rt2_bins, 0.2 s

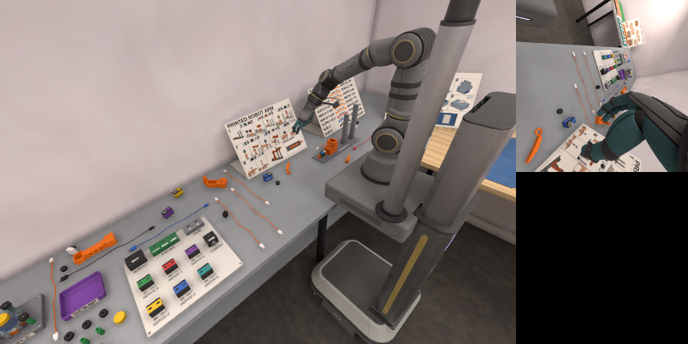R 403 72 278, 42 -1 -91, -12 99 -7, 48, tips 13 9 105, 20 70 105, 6 70 105. Base. Camera -234 743 785, 65 -43 -62, -62 -78 -11

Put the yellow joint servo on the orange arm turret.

0 128 129 128 128 128 128 101 128 128 128 128 128 128 128 128 128 129 156 128
